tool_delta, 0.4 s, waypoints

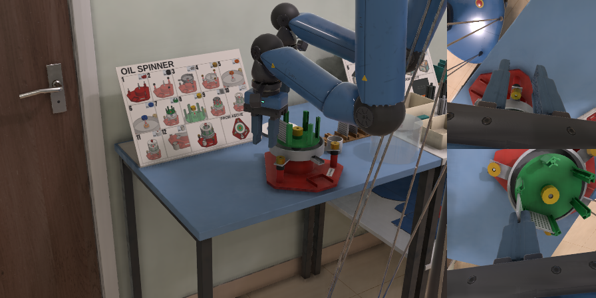R 160 538 1513, 0 100 0, 86 0 -51, 2. L 98 566 1290, 0 100 0, -86 0 51, 32. Base. Camera 749, 0 42 91, 100 1 0

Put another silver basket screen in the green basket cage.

R500500531500500500498 L500500500 B500500500
